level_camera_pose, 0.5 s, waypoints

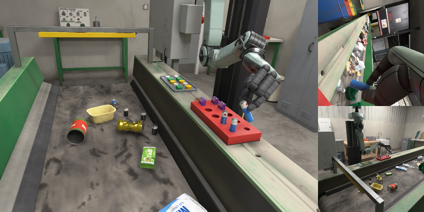R 262 252 591, -52 71 -48, 36 -33 -87, 5, tips 20 38 149, 22 69 150, 8 55 75, -14 52 67. Base. Camera 590, 2 41 91, 100 -5 0
R565563398448571452536467413005t500500500i500500500m500500500r500500500 B500500500

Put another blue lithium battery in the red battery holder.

R574562406441558445557482420000t502510497i502491497
